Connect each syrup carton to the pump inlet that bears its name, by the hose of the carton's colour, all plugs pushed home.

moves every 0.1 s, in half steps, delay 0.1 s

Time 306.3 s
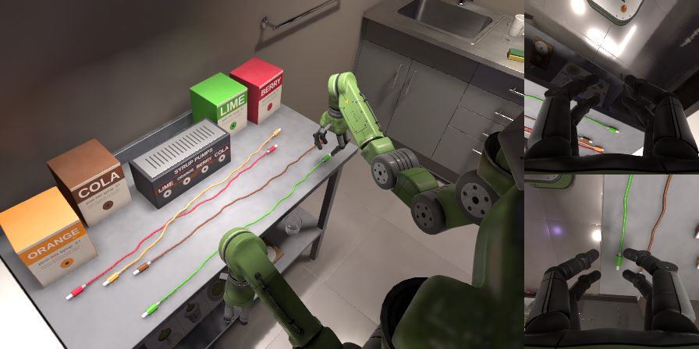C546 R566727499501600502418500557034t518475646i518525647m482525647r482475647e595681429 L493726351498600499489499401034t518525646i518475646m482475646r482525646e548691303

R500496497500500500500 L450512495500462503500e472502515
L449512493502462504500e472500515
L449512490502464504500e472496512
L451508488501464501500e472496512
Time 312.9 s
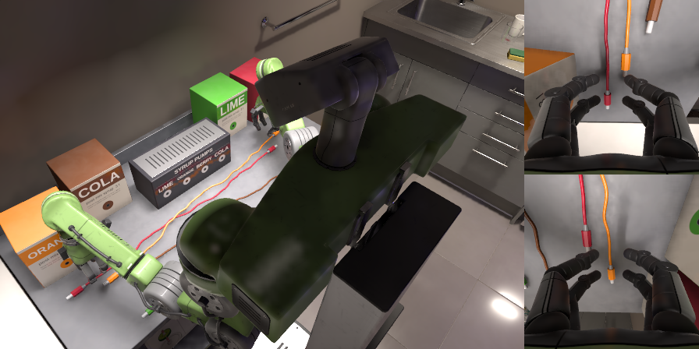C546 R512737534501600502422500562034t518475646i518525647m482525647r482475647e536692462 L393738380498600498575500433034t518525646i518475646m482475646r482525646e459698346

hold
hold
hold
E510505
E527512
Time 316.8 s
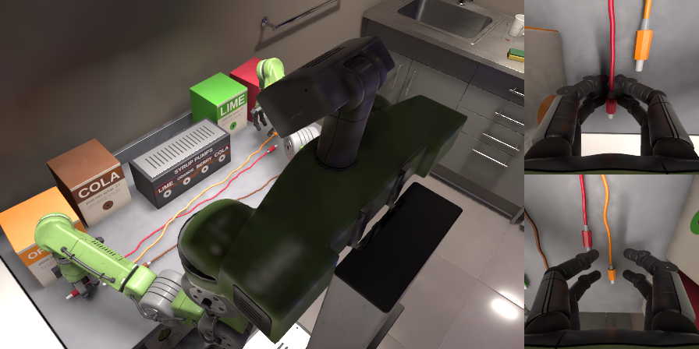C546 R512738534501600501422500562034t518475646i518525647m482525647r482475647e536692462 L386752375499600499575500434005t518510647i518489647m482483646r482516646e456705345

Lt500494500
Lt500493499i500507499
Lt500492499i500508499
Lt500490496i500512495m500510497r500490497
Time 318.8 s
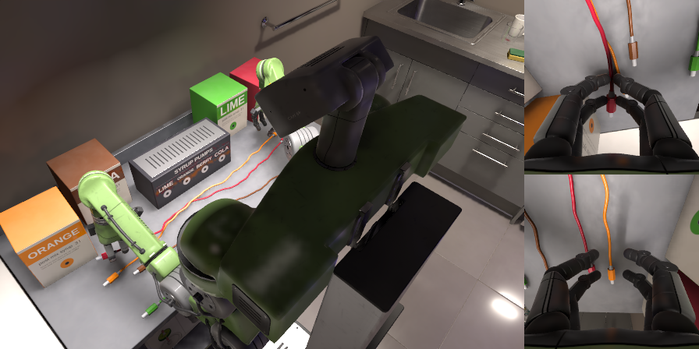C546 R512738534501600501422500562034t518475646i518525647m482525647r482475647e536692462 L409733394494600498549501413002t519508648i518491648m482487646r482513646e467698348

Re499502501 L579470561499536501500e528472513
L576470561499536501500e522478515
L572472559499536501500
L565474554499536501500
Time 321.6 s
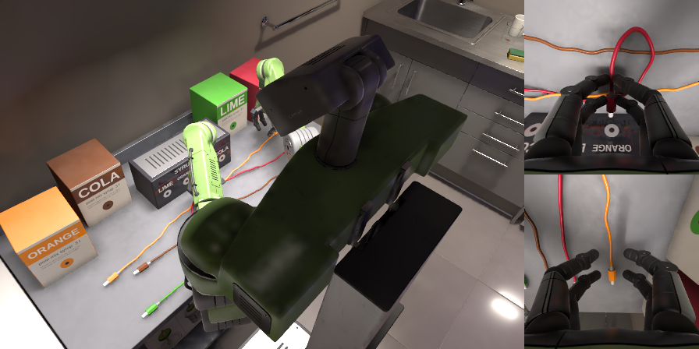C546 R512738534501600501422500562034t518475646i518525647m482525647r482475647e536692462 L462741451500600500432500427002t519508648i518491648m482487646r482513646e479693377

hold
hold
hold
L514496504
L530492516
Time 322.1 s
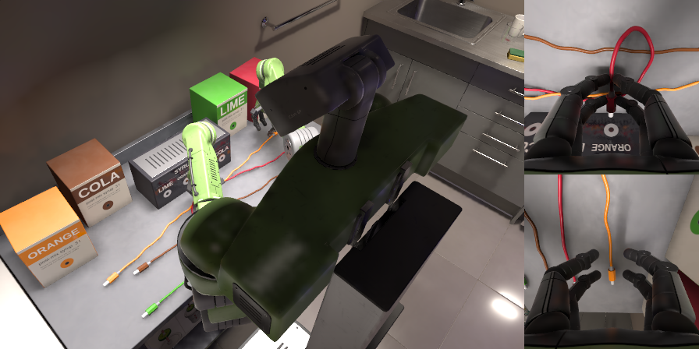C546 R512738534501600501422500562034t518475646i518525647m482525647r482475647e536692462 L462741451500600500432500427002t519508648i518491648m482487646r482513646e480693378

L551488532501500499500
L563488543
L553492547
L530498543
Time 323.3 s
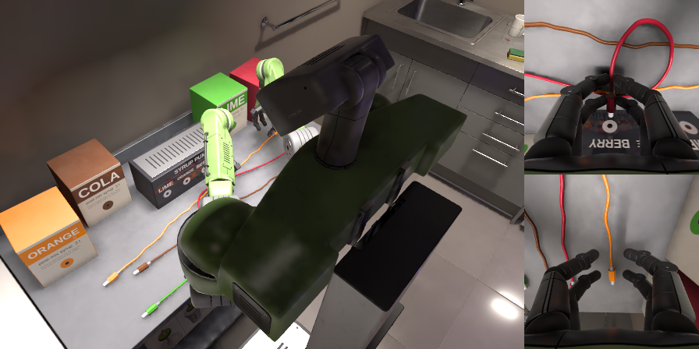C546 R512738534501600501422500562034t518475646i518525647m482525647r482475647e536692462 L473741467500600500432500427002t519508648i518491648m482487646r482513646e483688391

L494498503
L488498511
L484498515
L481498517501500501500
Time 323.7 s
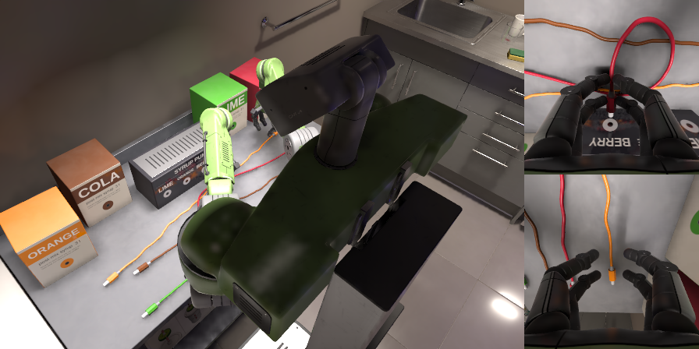C546 R512738534501600501422500562034t518475646i518525647m482525647r482475647e536692462 L471741469500600500431500427002t519508648i518491648m482487646r482513646e481687393

L482498516
L484498512
L488498508
L493498504
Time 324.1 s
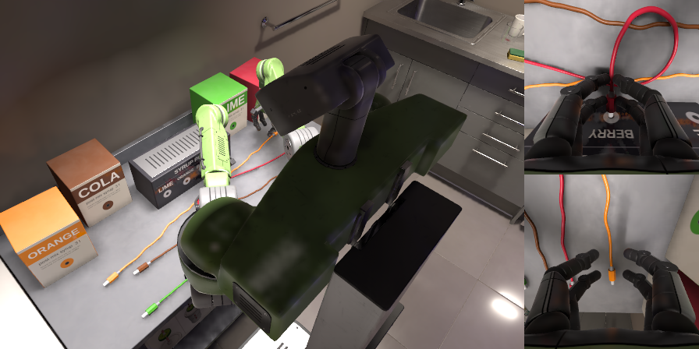C546 R512738534501600501422500562034t518475646i518525647m482525647r482475647e536692462 L468741472500600500431500427002t519508648i518491648m482487646r482513646e480685396

L496498501
hold
hold
L490498507
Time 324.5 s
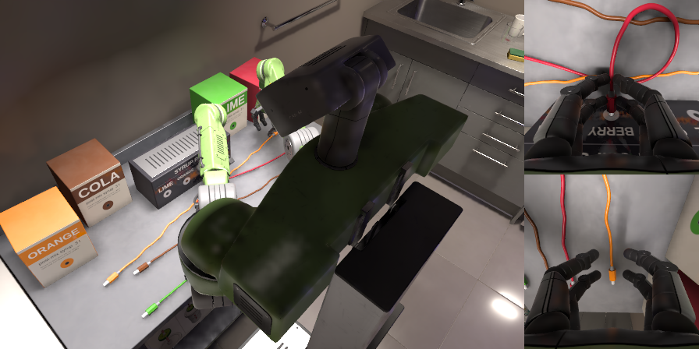C546 R512737534501600502422500562034t518475646i518525647m482525647r482475647e536692462 L467741473500600500432500427002t519508648i518491648m482487646r482514646e480684397

L484498512
L480496513
L478496514
L477496516
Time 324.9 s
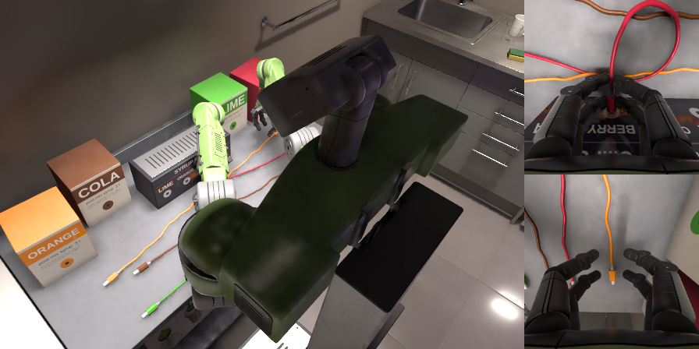C546 R512737534501600502422500562034t518475646i518525647m482525647r482475647e536692462 L466741475501600499432500427002t519508648i518491648m482487646r482514646e478682399

L481498515
hold
L481496512
hold
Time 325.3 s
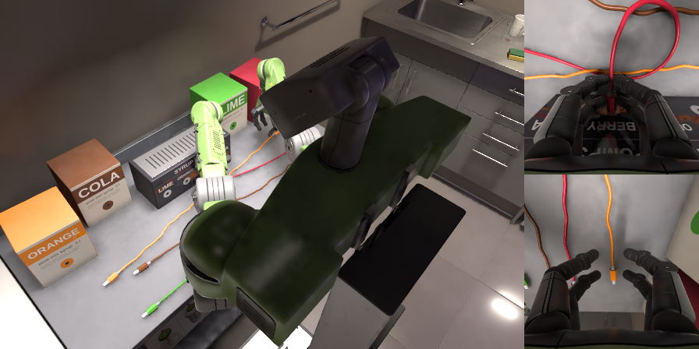C546 R512737533501600502422500562034t518475646i518525647m482525647r482475647e536692462 L465741475501600499432500427002t519508648i518491648m482488646r482514646e477681400

hold
R497508503 L484498509
R497514503 L488498505t500469480i500541471m500536478r500463477
R497518503 L494498503501500501500t500478487i500531481m500527486r500472485
R499516501 L499498499500500500500t500497495i500507494m500507496r500491496
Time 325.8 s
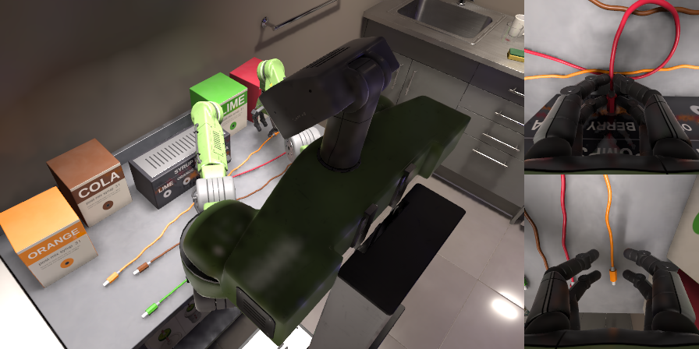C546 R512739534501600501422500562034t518475646i518525647m482525647r482475647e536692462 L465741475501600500432500427002t519508648i518491648m482487646r482514646e478681400

L500498497t500511498i500490499m500493501r500506500
R500500497 Lt500514499i500487499m500490501r500508500
L502498496t499514500i500486500m500490501r500508500
Lt500505501i500493501m500495501r500505501
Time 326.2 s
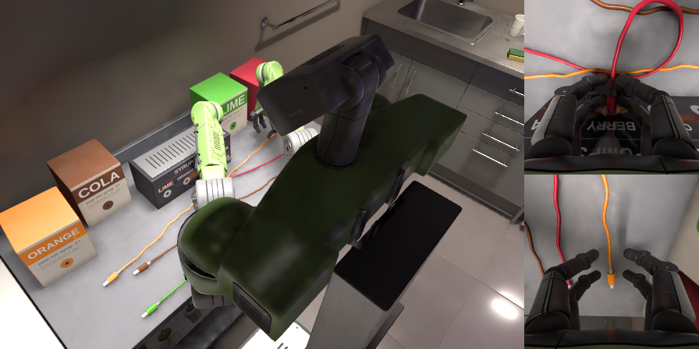C546 R511741535501600501422500562034t518475646i518525647m482525647r482475647e536693462 L464741476501600499432500427022t519520646i518482646m482480646r482520646e478682399

Lm500499500r500501500
L500494494t500498500
L502486493i500501500r500499500
L505476490t500502500i500498500m500498500r500503500
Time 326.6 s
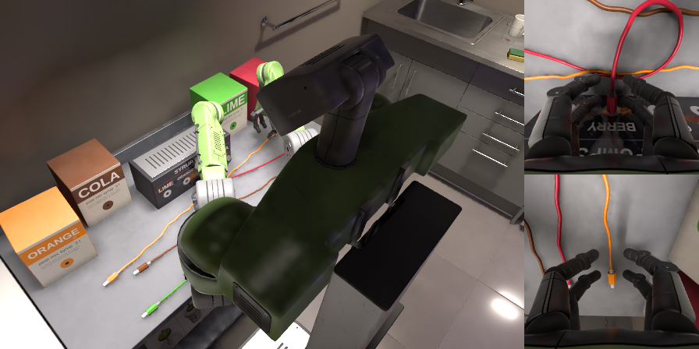C546 R512741534501600501422500562034t518475646i518525647m482525647r482475647e536693461 L465740475501600500432500427029t519522647i518477647m482477647r482522646e478682399

L509468481500496500500t500503500m500497500
L509466471500492500500
L498474459500486500500
L486484448499476499500
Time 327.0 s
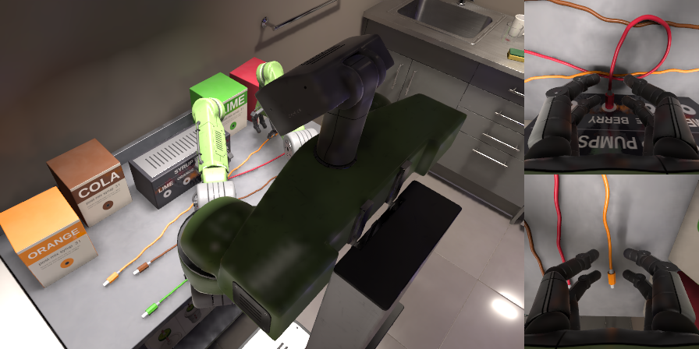C546 R512741534501600501422500562034t518475646i518525647m482525647r482475647e536693461 L467734471500600500435500424033t519525647i518475647m482475647r482525646e479683394

L469496442499468499500
L459504440499464501500
L455508438499462501500
L457506437497462500500
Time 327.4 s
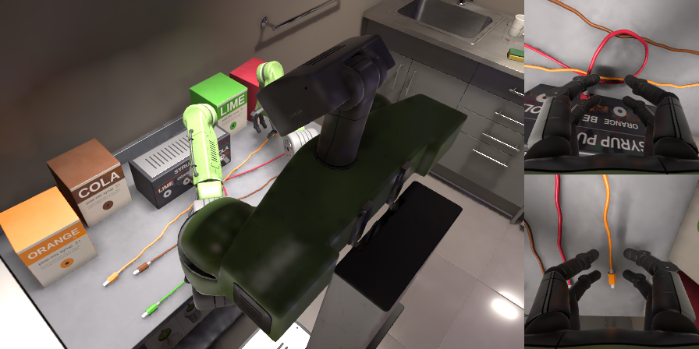C546 R512741534501600501422500562034t518475646i518525647m482525647r482475647e536693462 L461733461501600501451501413033t519525647i518475647m482475647r482525646e478688386

L457506437497462500500
L455506438499462501500
L455506438499462501500
L455506438499462501500
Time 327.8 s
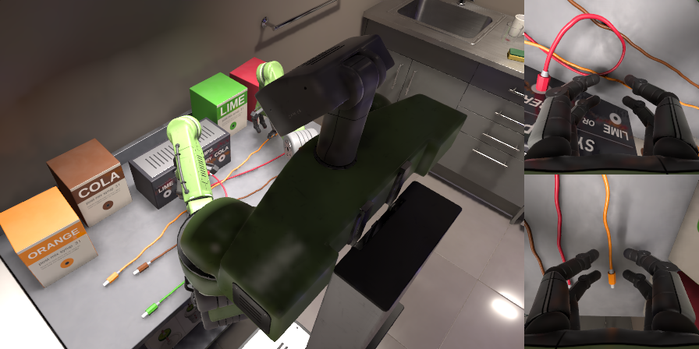C546 R512741534501600501422500562034t518475646i518525647m482525647r482475647e536693462 L450735446500600501481501402034t519525647i518475647m482475647r482525646e474694374

L455506438499462501500
L458506438497462500500
L458506438497462500500
L456506440499462501500
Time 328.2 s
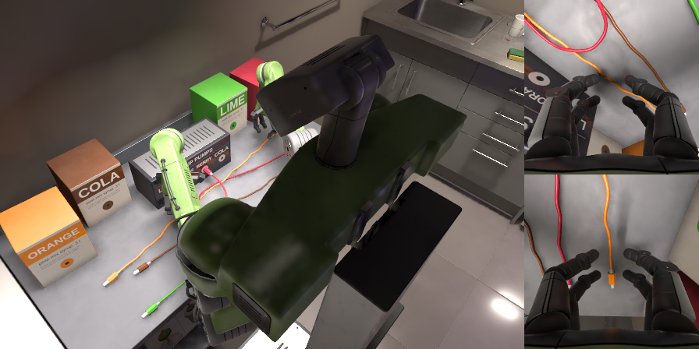C546 R512741534501600501422500562034t518475646i518525647m482525647r482475647e536693462 L441736433500600500509500400034t519525647i518475647m482475647r482525646e473698366

L456506440499462501500
L456506440499462501500
L456506440500462500500
L455506438499462501500
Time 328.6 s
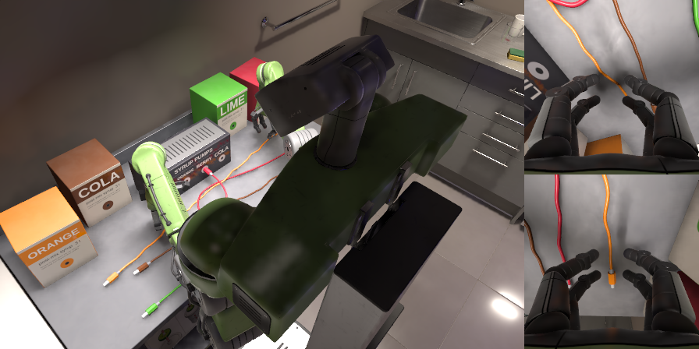C546 R512741534501600501422500562034t518475646i518525647m482525647r482475647e536693462 L432738422499600500534500406034t519525647i518475647m482475647r482525646e471700360

L458506438499462501500
L458504438499464501500
L458506438499464501500
L458506441500462500500
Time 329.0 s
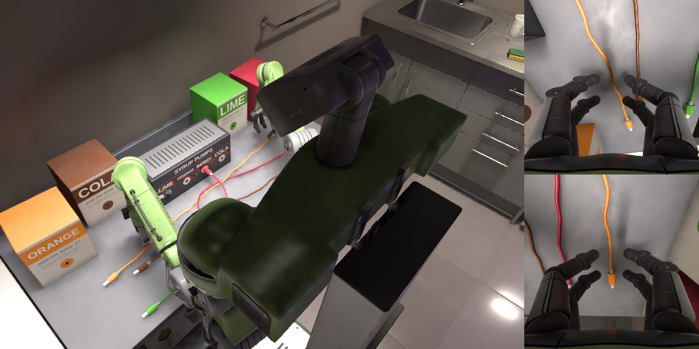C546 R512741534501600501422500562034t518475646i518525647m482525647r482475647e536693462 L421739408499600499562500421034t519525647i518475647m482475647r482525646e470703353

L459506443499464501500
L462504446499468501500
L471504459499476501500
L480502472500482500500
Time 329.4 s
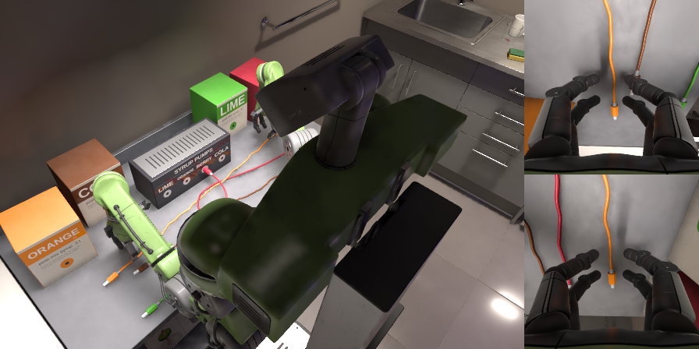C546 R512741534501600501422500562034t518475646i518525647m482525647r482475647e536693462 L413740396499600499580500440034t519525647i518475647m482475647r482525646e468705349

L492500485
hold
L500498497
hold
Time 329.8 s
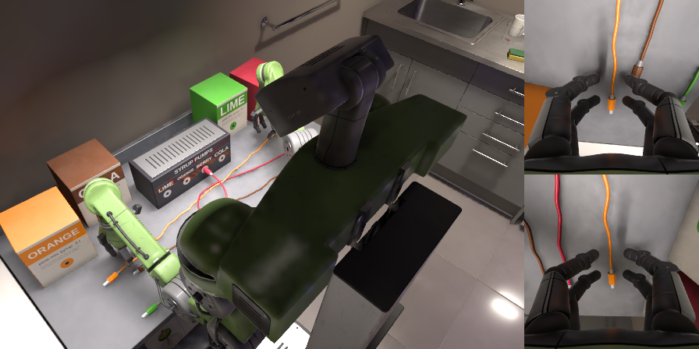C546 R512741534501600501422500562034t518475646i518525647m482525647r482475647e536693462 L411741394499600499583500444034t519525647i518475647m482475647r482525646e468705349

R501500499t500502500i500497500m500497500r500503500 L499500496t500498500i500502500m500503500r500498500
R508506506t500505499i500492498m500492498r500508498 L495508488t500497499i500506498m500505499r500495499
R515514514500498500500t500501500i500498500m500498500r500502500 L490516480499502501500t500490497i500516495m500515496r500485496e500504494
R522524521500496500500t500505499i500492498m500492498r500508498 L486526470499504501500t500498500i500503500m500503500r500498500e505500488
R526532525501494499500t500499501i500502501m500502501r500498501 L485534465500504500500t500502501i500496501m500497501r500503501e507504483
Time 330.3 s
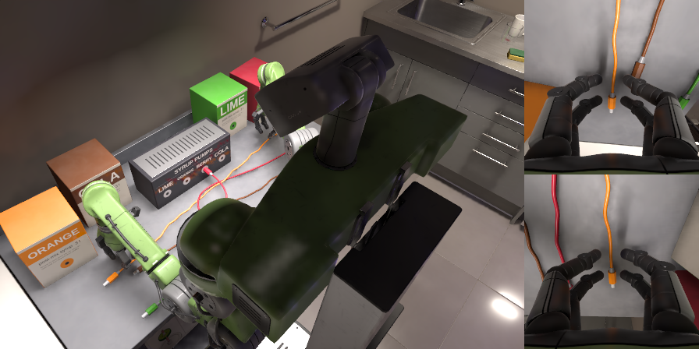C546 R513743536501600501421500562026t518478646i518520646m482520646r482480646e537693463 L410742392499600498583500444022t519521645i518482645m482481645r482520645e468705348

R520534519e504502510 L489536473500502500500i500492502e502516490
R510532508e503506506 L494534484r500503501e500512497
R503524500t500499500 L496526493
R501518499i500501500m500501500 L500520497
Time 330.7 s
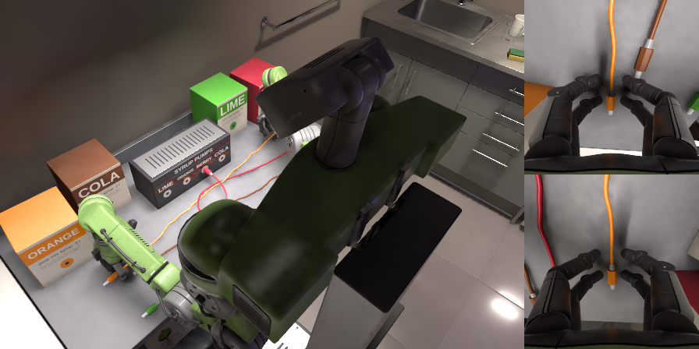C546 R517751540502600501420501560028t518478647i518522647m482522647r482478647e538694465 L407751387499600498581500442028t519522646i518478646m482478646r482522646e469708345

R500508497
L503506497i500499501
hold
Ri500502501 Li500499501
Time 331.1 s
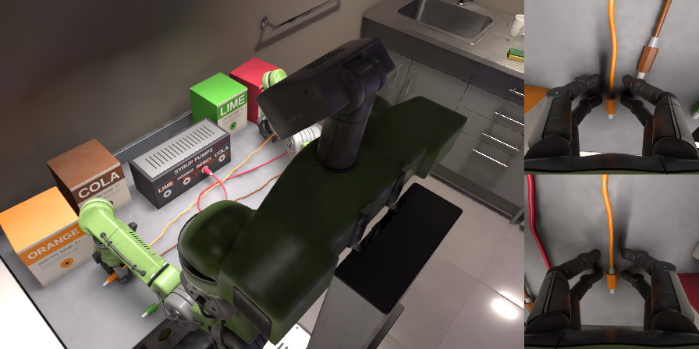C546 R517752540501600502420500560028t518478646i518522646m482522647r482478647e538694466 L407752387499600499581500442028t519522646i518478646m482478646r482522646e469708345

Rt500502500i500499501m500497500r500503500 Lt500499501i500501501m500502500r500498500
R500504497t500504500i500496500m500495500r500505500 L501504499t500496500i500504500m500504500r500495500
R500502497t500505500m500495500 L501502499
Rt500504500i500496500m500495500r500505500 Lt500495500i500504500m500504500r500495500
Rt500504500i500496500m500495500r500505500 Lt500496500i500504500m500504500r500495500
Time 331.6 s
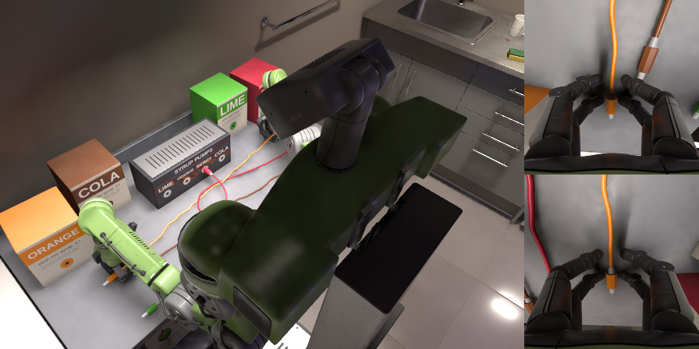C546 R517752541501600502420500560022t518482646i518519646m482518647r482482647e538694466 L407752387499600498581500442022t519519646i518481646m482481646r482518646e469708345

Rt500504500i500496500m500495500r500505500 Lt500496500m500504500r500495500
R502502496t500504501i500496501m500499500r500501500 Lt500495500i500504500m500504500r500495500
Rt500504500i500496500r500500499 Lt500496500i500504500m500499500r500500499
Rt500505500i500495500 Lt500496501r500501500
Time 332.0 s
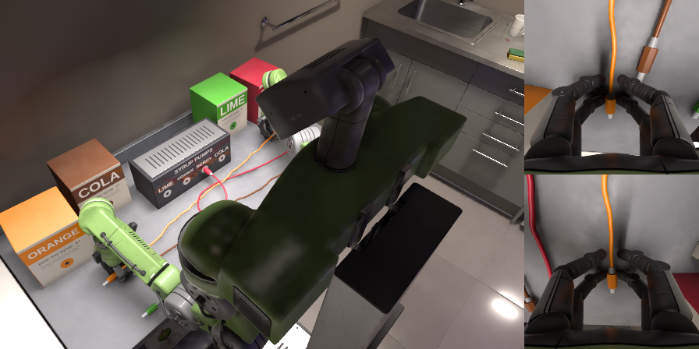C546 R517752541502600502420500560013t518486647i518515647m482516647r482484647e538694465 L407752387499600498581500442013t519514646i518485646m482483647r482515647e469708345

Rt500506500i500495500 Lt500496501i500504501
Rt500505500i500495500 Lt500495500i500504501
Rt500505500i500495500 Lt500494499i500505500
Rt500506499i500494499 Lt500494500i500506500
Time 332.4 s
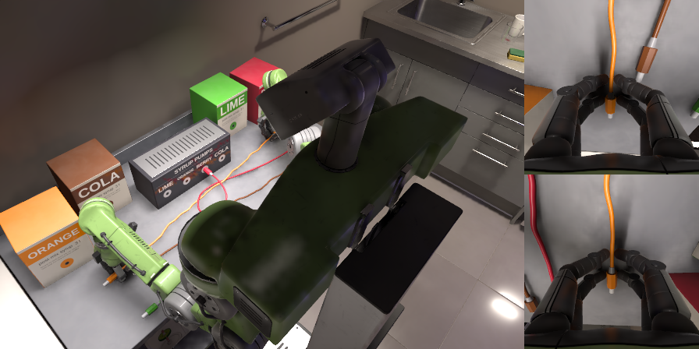C546 R517752540502600502420500560004t518491647i518511647m482516647r482484646e538694466 L407752387499600498581500442005t519510647i518489647m482482647r482516647e469708345

Rt500507499i500494499 Lt500494500
Rt500507497i500491497m500492497r500506498 Lt500495499i500504499
Rt500518491i500476488m500476490r500522491 Lt500487493i500518491m500516494r500483493
Rt500527483i500463476m500464479r500534481 Lt500477486i500532481m500530485r500469484
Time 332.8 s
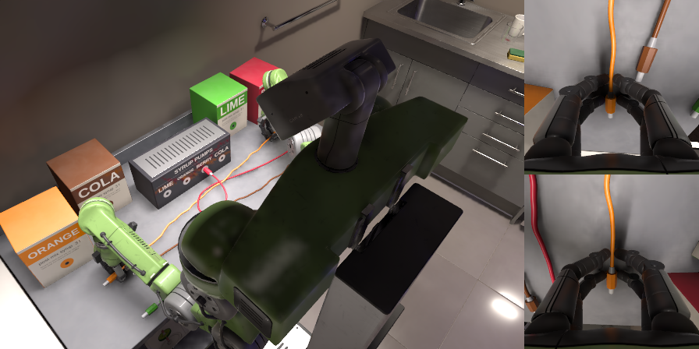C546 R517752540502600502420500560003t518492648i518511648m482515647r482485646e538694466 L407751387499600499581500442003t519508648i518489648m482483646r482515647e469708345

Rt500530481i500459472m500461476r500538477 Lt500469481i500541472m500539477r500461476
Lt500470481
R500502497 L500502497m500537478
R500498497 L500496497
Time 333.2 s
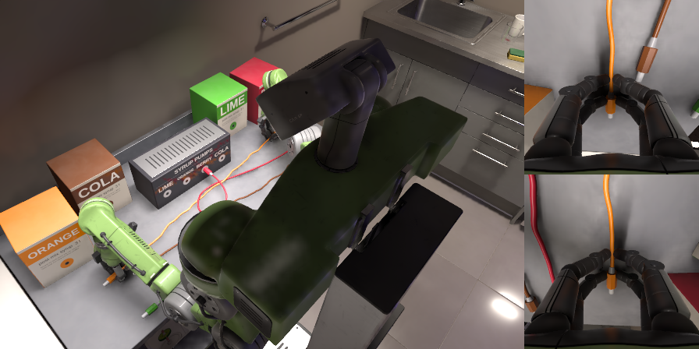C546 R517752540502600501420500560002t518492647i518510647m482513646r482486646e538694466 L407752387499600498581500442002t519508647i518490647m482486645r482513646e469708345

R500490497 L501488499
R497474494 L504470504
R495458486 L505454506500502500500
R489450473500496500500 L499442499500508500500
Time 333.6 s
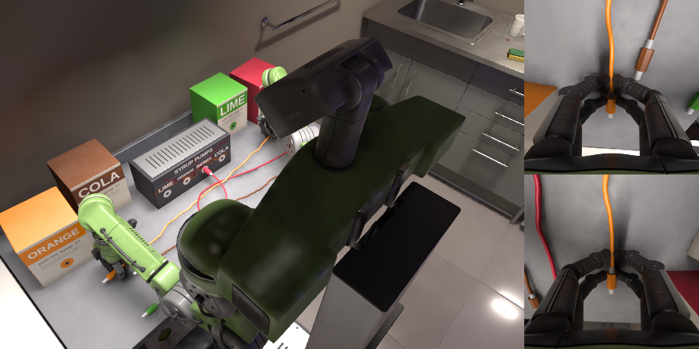C546 R517748540502600502420500560002t518492647i518510647m482513646r482486646e538694465 L407747388499600498581500442002t519508647i518490647m482486645r482513646e469707345

R479450459499490499500e493496493 L488438487500516500500e489450502
R470452443499482499500r500536478 L470438470500524500500
R465456432500474500500 L457440455499532501500
R463464423499470499500 L452442447499536501500
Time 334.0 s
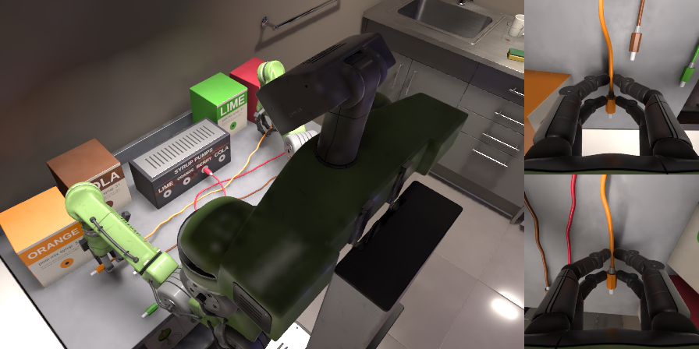C546 R511737529501600502413500549002t518492647i518510647m482513646r482486646e536695457 L402733383498600498570500428002t519508647i518490647m482486645r482513646e466694345

R463462420499468499500 L452442447499536501500
R463462420499466499500e494496473 L458452454497536500500e472466496
R463462423499468499500 L469464466499538501500
R463464423499468499500 L483478481499538501500
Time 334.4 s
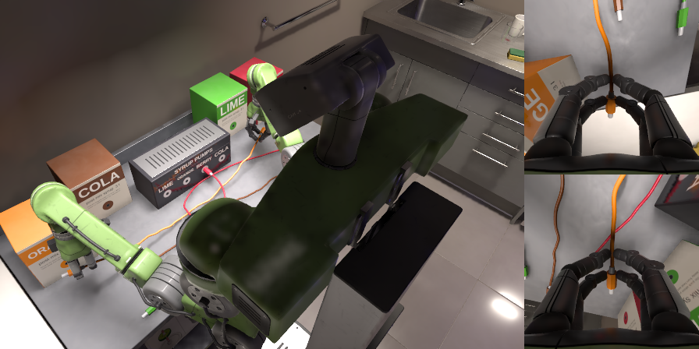C546 R503729512501600504404500527002t518492647i518510647m482513646r482486646e535695446 L392723373497600498547500412002t519508647i518490647m482486645r482513646e460686344

R464466422497466497500 L493490490499536501500
R464470427499466499500 L500494494500536500500e494508503
R464474433499468499500 L503498497500536500500
R465482440499468499500 L501498499500536500500
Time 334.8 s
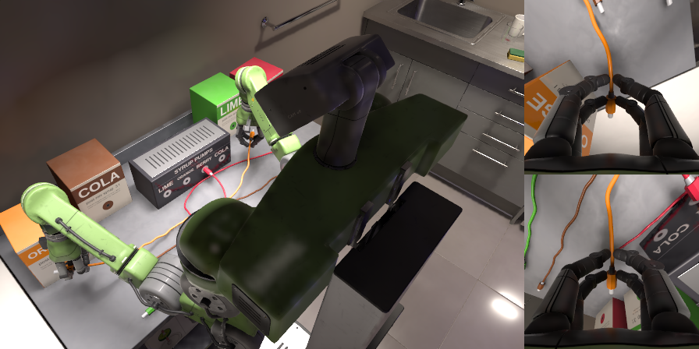C546 R495723497502600504400502503002t518492647i518510647m482513646r482486646e534690436 L391721372496600498522499402002t519508647i518490647m482486645r482513646e460686344

R464490449499466499500 L501500499500538500500e497504500
R464500451499466501500 L502502496500538500500
R464506449499468501500 L500506494500536500500
R466512442497468500500 L500512492499536499500
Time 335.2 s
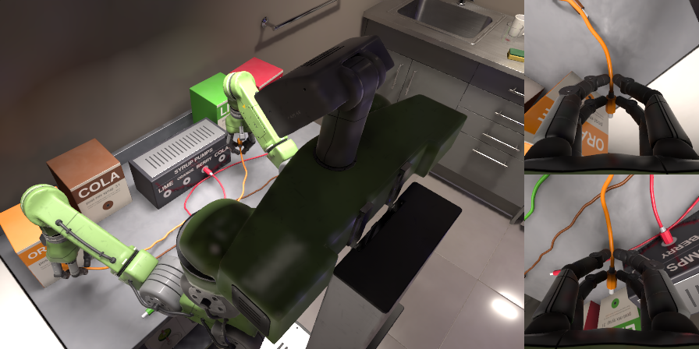C546 R486722486501600505402502478002t518492647i518510647m482513646r482486646e533689430 L391722371496600499494499400002t519508647i518490647m482486645r482513646e460687343

R465520434496468498500e499496472 L502520487499536499500e500518497
R465526432496468498500e500498470 L502524487500536497500
R465528432496468498500 L502526487500536497500
R464528430494468500500 L499526487499536499500
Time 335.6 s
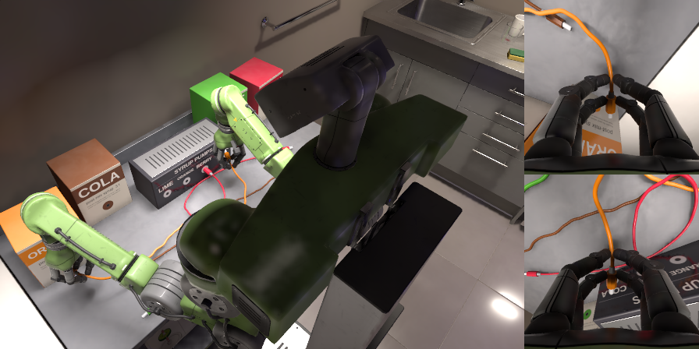C546 R478727472501600503411502455002t518492647i518510647m482513646r482486646e533690423 L391727369498600500467499406001t519508647i518490647m482486645r482513646e460690342

R464530430493468498500 L499526487500536500500
R465530432493468498500 L501526489500538500500
R467530433494468500500 L502526487499536499500
R465528437494470500500e488510487 L501526489499536499500
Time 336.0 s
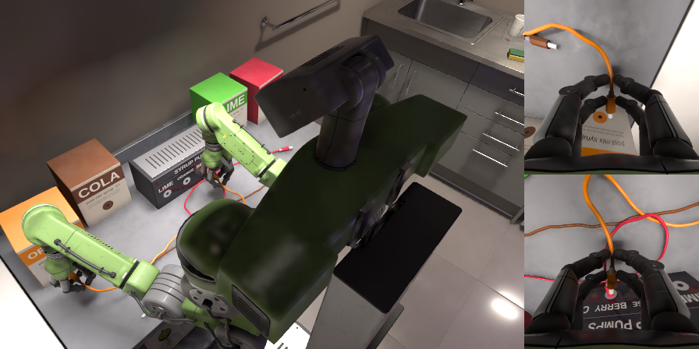C546 R471733459503600499422502437002t518492647i518510647m482513646r482486646e532692420 L391732367498600500445499417001t519508647i518490647m482486645r482513646e461692341

R466526447496474498500e485506489 L499526493500534497500
R466524471497482500500e480504496 L491524502500526500500
R468522491499488501500e476506506 L484522512500518500500e485498508
R474516507499494501500e477508510 L482518519500510500500e488490505
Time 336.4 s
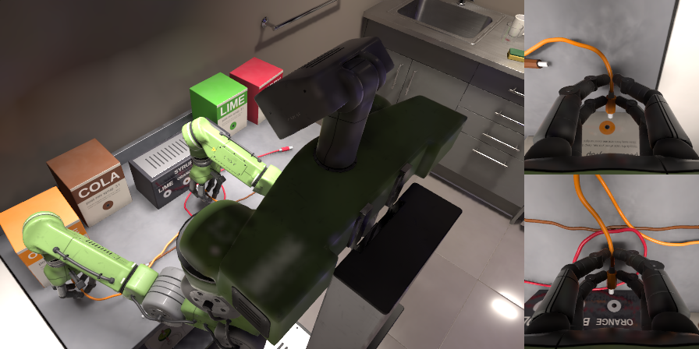C546 R463739450504600497434501425002t519492647i518510647m482513646r482486646e529694418 L389738366500600500428499431001t519508647i518490647m482486645r482513646e461694341

R481510515 L483512520
R491504511 L491504514
L495498507
R503498500
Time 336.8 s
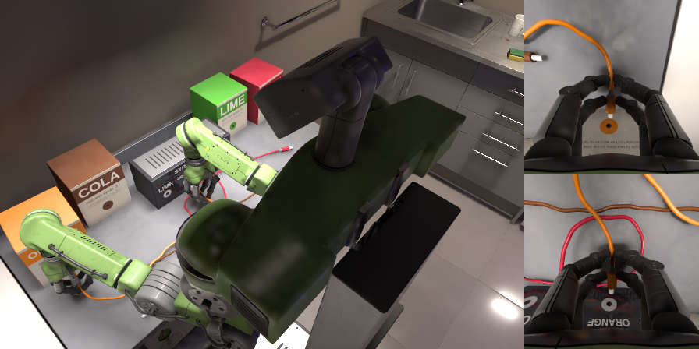C546 R459741452504600497435500424002t519492647i518510647m482513646r482486646e524695420 L385741370500600499426500433001t519508647i518490647m482486645r482513646e457692343

R503498500
hold
hold
hold
